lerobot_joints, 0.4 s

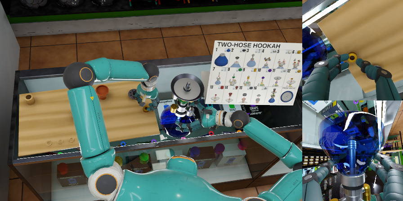R joints 62 56 -52 117 102 -36 -118, 408 32 88, 9 91 -41, -100 8 -2, 87, tips 0 -52 146, 12 59 147, -12 46 147. L joints 130 60 -126 107 -59 59 133, 437 193 52, 0 0 -100, 13 99 0, 16, tips 0 16 145, 12 -17 146, -12 -16 146. Torso joints 486. Base. Camera -257 95 1190, 54 6 -84, 22 -97 7
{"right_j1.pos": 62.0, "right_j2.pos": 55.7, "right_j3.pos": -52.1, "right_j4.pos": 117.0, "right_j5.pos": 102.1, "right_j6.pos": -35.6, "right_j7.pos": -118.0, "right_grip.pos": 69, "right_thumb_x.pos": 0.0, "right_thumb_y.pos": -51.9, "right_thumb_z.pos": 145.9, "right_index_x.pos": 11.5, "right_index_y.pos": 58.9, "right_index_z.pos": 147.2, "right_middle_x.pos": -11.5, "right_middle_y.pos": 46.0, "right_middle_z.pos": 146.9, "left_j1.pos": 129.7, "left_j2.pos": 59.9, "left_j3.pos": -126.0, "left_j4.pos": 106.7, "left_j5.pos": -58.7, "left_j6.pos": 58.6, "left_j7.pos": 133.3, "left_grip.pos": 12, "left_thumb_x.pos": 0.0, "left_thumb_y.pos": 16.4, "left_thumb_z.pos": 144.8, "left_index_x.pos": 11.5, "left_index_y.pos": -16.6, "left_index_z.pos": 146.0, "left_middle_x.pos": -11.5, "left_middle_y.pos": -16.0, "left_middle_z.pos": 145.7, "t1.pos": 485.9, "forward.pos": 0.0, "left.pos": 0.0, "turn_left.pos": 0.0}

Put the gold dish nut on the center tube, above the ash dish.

{"right_j1.pos": 62.0, "right_j2.pos": 55.3, "right_j3.pos": -52.8, "right_j4.pos": 116.6, "right_j5.pos": 101.5, "right_j6.pos": -36.0, "right_j7.pos": -118.1, "right_grip.pos": 57, "right_thumb_x.pos": 0.0, "right_thumb_y.pos": -29.3, "right_thumb_z.pos": 144.5, "right_index_x.pos": 11.5, "right_index_y.pos": 41.8, "right_index_z.pos": 148.7, "right_middle_x.pos": -11.5, "right_middle_y.pos": 28.5, "right_middle_z.pos": 145.4, "left_j1.pos": 129.8, "left_j2.pos": 60.0, "left_j3.pos": -125.9, "left_j4.pos": 106.6, "left_j5.pos": -58.7, "left_j6.pos": 58.6, "left_j7.pos": 133.2, "left_grip.pos": 33, "left_thumb_x.pos": 0.0, "left_thumb_y.pos": 30.1, "left_thumb_z.pos": 145.5, "left_index_x.pos": 11.5, "left_index_y.pos": -29.2, "left_index_z.pos": 146.3, "left_middle_x.pos": -11.5, "left_middle_y.pos": -28.3, "left_middle_z.pos": 146.5, "t1.pos": 485.3, "forward.pos": -0.2, "left.pos": 0.0, "turn_left.pos": 0.0}
